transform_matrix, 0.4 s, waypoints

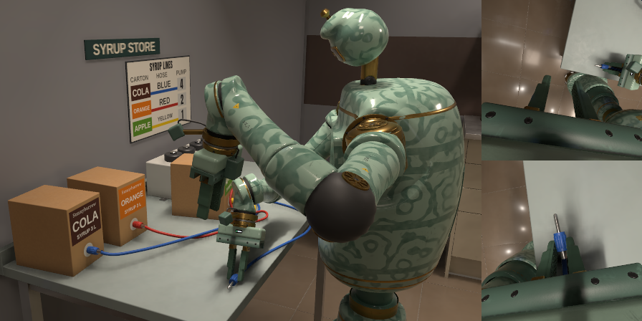R 350 132 876, 7 42 -90, 99 -17 -1, 16. L 366 338 1133, 19 -6 -98, -26 -97 1, 35. Base. Camera 174 1131 1460, 16 -95 -28, -99 -17 1
right matrix: 0.152 0.986 0.066 0.350 0.890 -0.166 0.424 0.132 0.429 -0.006 -0.903 0.876; gripper: 0.016
left matrix: 0.948 -0.255 0.191 0.366 -0.248 -0.967 -0.063 0.338 0.201 0.012 -0.979 1.133; gripper: 0.035
base: 0.000 0.000 0.000

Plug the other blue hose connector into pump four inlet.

right matrix: 0.137 0.989 0.059 0.349 0.893 -0.149 0.426 0.122 0.430 -0.006 -0.903 0.916; gripper: 0.000
